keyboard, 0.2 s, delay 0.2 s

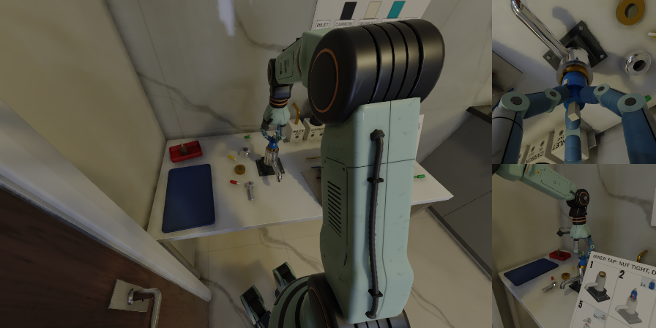R 111 453 548, 3 100 2, -48 -1 88, 17, tips 0 -14 145, 12 9 145, -18 9 146. Base. Camera 632, 0 74 67, 100 0 0

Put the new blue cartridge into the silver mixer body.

> f12 x15
